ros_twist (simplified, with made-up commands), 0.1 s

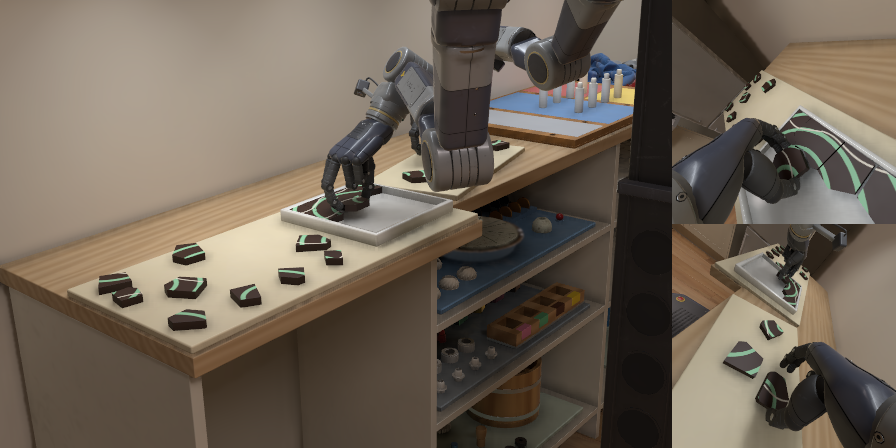R 532 -342 47, 1 1 -100, 10 100 2, 64, tips 15 8 124, 23 86 126, 6 87 126, -10 40 66, -22 39 59. L 438 37 50, 0 2 -100, -25 -97 -2, 43, tips 15 -17 125, 24 -75 126, 7 -75 125, -10 -43 56, -22 -42 51. Base. Camera -543 1140 532, 64 -69 -34, -74 -67 -4

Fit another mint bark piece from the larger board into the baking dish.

right_twist: {linear: {x: 0.000, y: 0.000, z: 0.000}, angular: {x: 0.00, y: 0.00, z: 0.00}}
right_gripper: {position: 0.064}
right_thumb: {thumb_x: 0.000, thumb_y: 0.000, thumb_z: 0.000}
right_index: {index_x: 0.000, index_y: 0.000, index_z: 0.000}
right_middle: {middle_x: 0.000, middle_y: 0.000, middle_z: 0.000}
right_ring: {ring_x: 0.000, ring_y: 0.000, ring_z: 0.000}
right_little: {little_x: 0.000, little_y: 0.000, little_z: 0.000}
left_twist: {linear: {x: 0.001, y: 0.000, z: -0.010}, angular: {x: 0.00, y: 0.00, z: 0.00}}
left_gripper: {position: 0.029}
left_thumb: {thumb_x: 0.000, thumb_y: 0.000, thumb_z: 0.000}
left_index: {index_x: 0.000, index_y: 0.000, index_z: 0.000}
left_middle: {middle_x: 0.000, middle_y: 0.000, middle_z: 0.000}
left_ring: {ring_x: 0.000, ring_y: 0.000, ring_z: 0.000}
left_little: {little_x: 0.000, little_y: 0.000, little_z: 0.000}
cmd_vel: {linear: {x: 0.000, y: 0.000}, angular: {z: 0.00}}
